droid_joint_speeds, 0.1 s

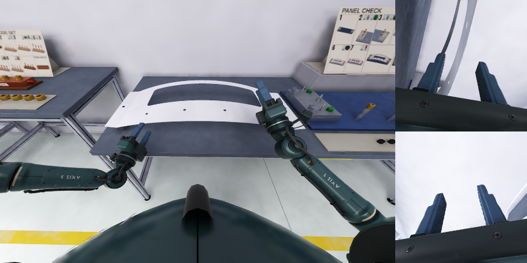R joints 10 44 -23 122 -68 -22 -15, 522 -209 276, 87 26 42, 49 -40 -78, 46. L joints 69 58 -122 113 -65 -70 56, 503 222 101, 96 -25 14, -9 21 97, 46. Torso joints 361. Base. Head 0 46. Camera 110 0 494, 70 0 -72, 0 -100 0

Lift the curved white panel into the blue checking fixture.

[-0.81, -0.22, 0.33, 0.02, -0.12, -0.12, 0.93, 0.58, -0.01, -0.01, 0.00, -0.02, -0.01, -0.01, 0.01, 0.58, 0.005, 0.000, 0.000, 0.00, 0.00, 0.00]
